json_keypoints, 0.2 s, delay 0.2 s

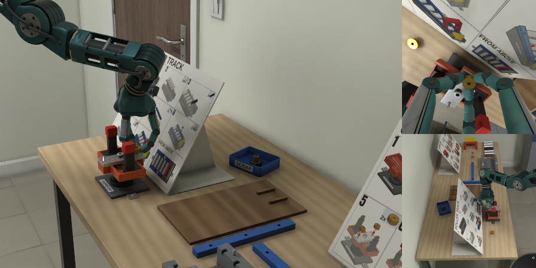R 300 -399 96, 0 0 -100, -34 -94 0, 21, tips 0 -19 152, 17 10 153, -16 9 153. Base. Camera -615 -1254 646, 75 54 -38, 59 -81 1
{"arm": {"points": [300.3, -398.9, 215.6, 307.0, -379.1, 95.6, 292.9, -418.1, 95.5], "thumb": [0.0, -19.5, 152.5], "index": [16.5, 9.6, 152.8], "middle": [-16.0, 9.2, 152.9]}, "base": [0.0, 0.0, 0.000]}

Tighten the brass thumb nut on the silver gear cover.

{"arm": {"points": [299.7, -399.6, 214.7, 308.1, -390.4, 94.7, 291.3, -408.6, 94.7], "thumb": [0.0, -9.8, 147.8], "index": [4.6, 2.6, 146.2], "middle": [-3.4, 1.4, 146.2]}}
